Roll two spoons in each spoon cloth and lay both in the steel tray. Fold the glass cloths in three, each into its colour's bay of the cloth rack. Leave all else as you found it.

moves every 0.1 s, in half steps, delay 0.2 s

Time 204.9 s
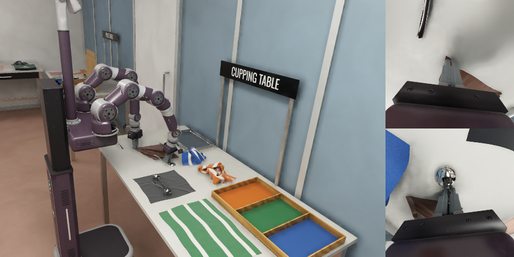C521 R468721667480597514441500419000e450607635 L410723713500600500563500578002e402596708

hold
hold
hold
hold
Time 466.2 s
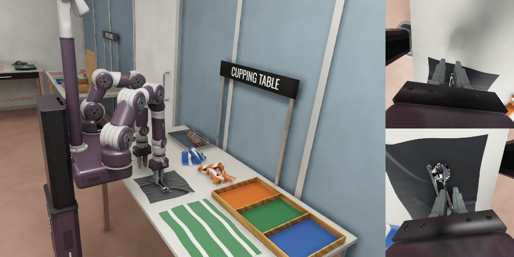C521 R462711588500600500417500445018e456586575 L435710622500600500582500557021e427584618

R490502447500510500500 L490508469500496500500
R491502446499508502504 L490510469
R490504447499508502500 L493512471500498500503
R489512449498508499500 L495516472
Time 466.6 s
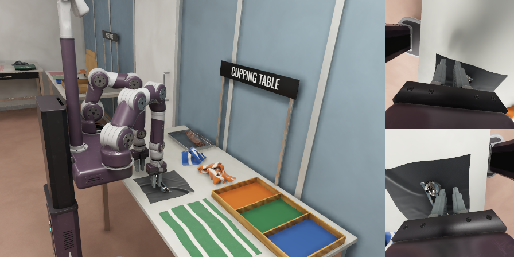C521 R460712576500600501413500451019e459585572 L432712615500600500580500560021e425586612

R492516456498506499500 L495516475
R490518464 L496514478498500499496
R491516474 L497512483
R492512483500500500503 L498508489
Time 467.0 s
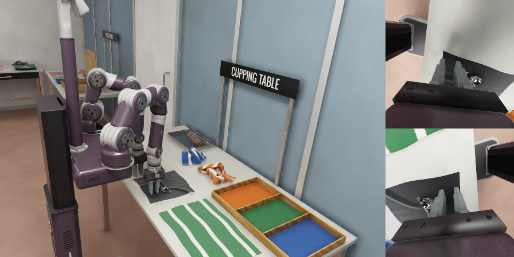C521 R459715566500600500410500456022e462589571 L431716610500600501579500561023e423590607

R495508489 L498502492
R497504493500500500495
hold
hold
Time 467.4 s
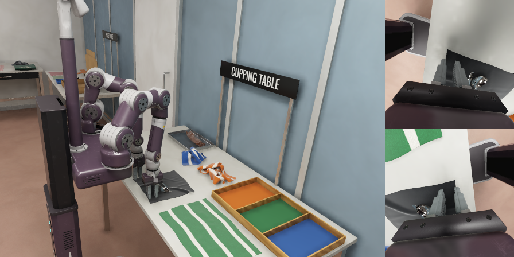C521 R457718563499600500410499456025e463592571 L431718607500600500579500561020e422591605

hold
L498500499
hold
hold
hold
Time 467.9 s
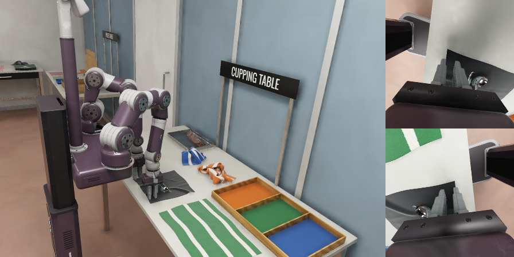C521 R457718563499600500410499456020e463592571 L431718607500600500579500561020e422592605

R498504499 L500504500
R497510498501502498500 L500510500
R497512498 L500512500500498500500
R497512498500502500500 L500512500
R497512498 L499512502500498500500
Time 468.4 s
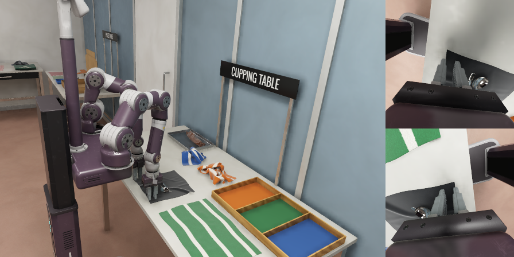C521 R457720563500600500410500457020e463594571 L431720608500600500579500562020e422594606

R497512498 L497512501
R497510498 L500510500
R498508499 L500506500
hold
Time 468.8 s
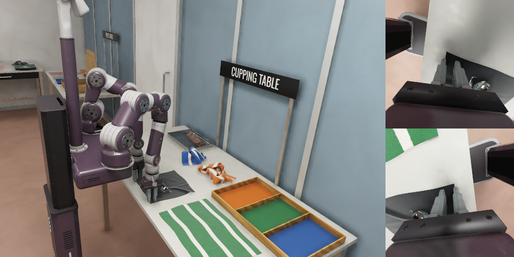C521 R457723562500600500410500457020e463597572 L431723608500600500578500562020e422596606

R498504499500500500494 L498502499500500500494
R500504500 L500502500
R503504499500500500497 L503502502500500500496
R504504501 L505502503
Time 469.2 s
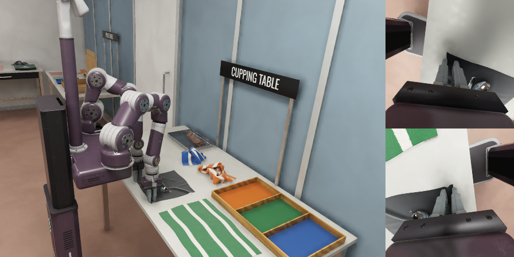C521 R457723562500600500410500457014e463597572 L431723608500600500578500562014e422596606

R504506501500502500497 L503502502500500500497
R506506502 L503502502
R505504503500500500497 L503504502500500500497
R505504503 L505504503
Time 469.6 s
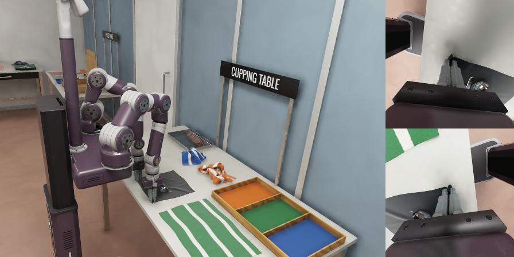C521 R458723563500600500409500458007e463597572 L432723609500600500578500562006e423597607

R506504502500500500505 L505504503500500500505
hold
hold
hold
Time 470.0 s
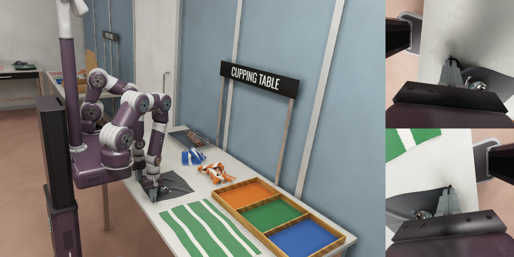C521 R458723563500600500410500457003e464597572 L433723609500600499578501562003e424597607

R500504500500500500495 L502504501501500498495
hold
hold
L500504500
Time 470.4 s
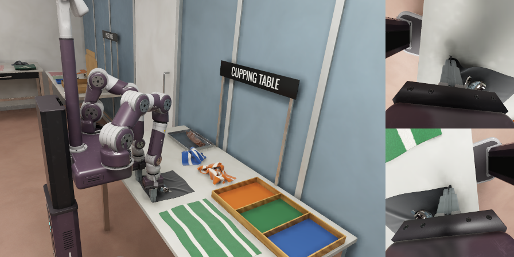C521 R458723563500600500410500457001e464597572 L433723609500600500578500562001e424597607

hold
hold
hold
hold
hold
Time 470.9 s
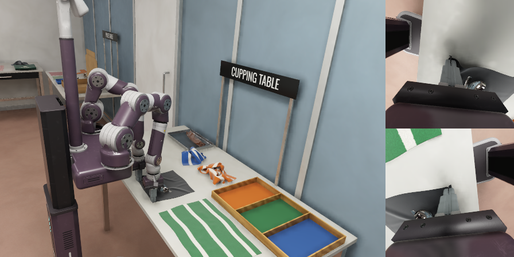C521 R458723563500600500410500457001e464597572 L433723609500600500578500562001e424597607

hold
hold
hold
hold
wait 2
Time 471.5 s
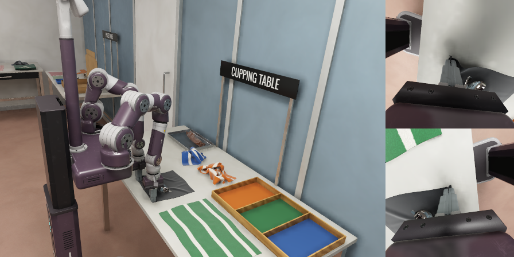C521 R458723563500600499410499457001e464597572 L433723609500600500578500562001e424597607

hold
hold
hold
hold
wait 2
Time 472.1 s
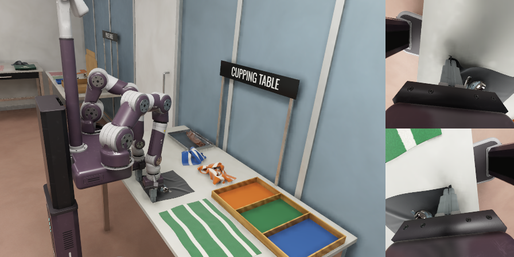C521 R458723563500600499410500457001e464597572 L433723609500600500578500562001e424597607

hold
hold
hold
hold
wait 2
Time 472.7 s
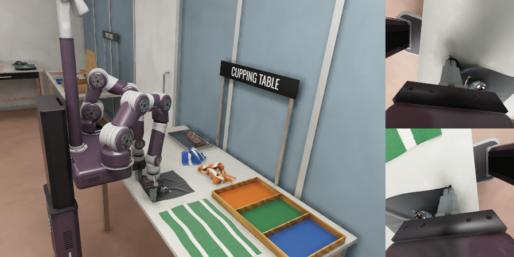C521 R458723563500600500410500457001e464597572 L433723609500600500578500562001e424597607

hold
hold
hold
hold
hold
